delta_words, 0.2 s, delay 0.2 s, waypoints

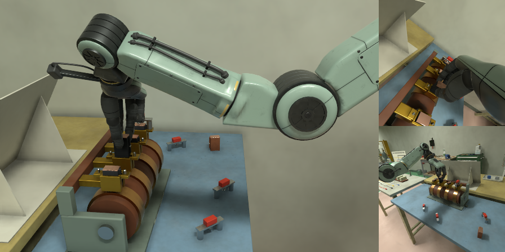R -156 313 694, -3 100 0, 10 0 100, 15, tips 19 39 149, 31 73 150, 8 73 149, -13 51 67. Base. Camera 1332, 0 38 92, 100 1 0

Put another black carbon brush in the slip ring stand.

R down 3 tipaway 0 close 14t501514496i499494498m500494498r500499501
